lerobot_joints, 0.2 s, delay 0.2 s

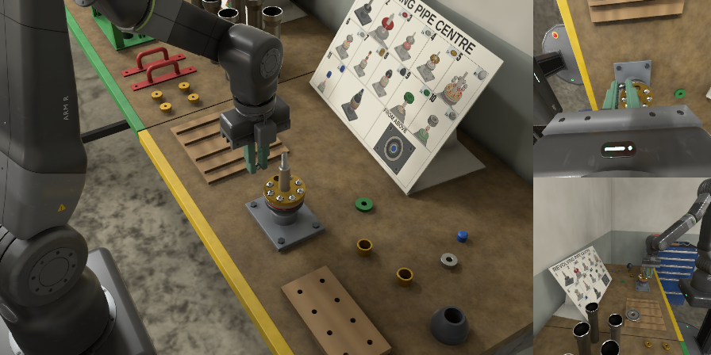R joints -20 27 103 0 51 -70, 454 78 116, 0 0 -100, 100 1 0, 12. Torso joints 480. Base. Camera 114 -599 809, 34 64 -69, 87 -48 -2
{"j1.pos": -20.4, "j2.pos": 26.7, "j3.pos": 102.5, "j4.pos": 0.3, "j5.pos": 50.8, "j6.pos": -70.4, "grip.pos": 11, "t1.pos": 480.0, "forward.pos": 0.0, "left.pos": 0.0, "turn_left.pos": 0.0}

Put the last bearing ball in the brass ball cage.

{"j1.pos": -17.0, "j2.pos": 29.6, "j3.pos": 99.0, "j4.pos": 0.4, "j5.pos": 51.3, "j6.pos": -73.8, "grip.pos": 7, "t1.pos": 480.0, "forward.pos": -0.1, "left.pos": 0.1, "turn_left.pos": 0.0}
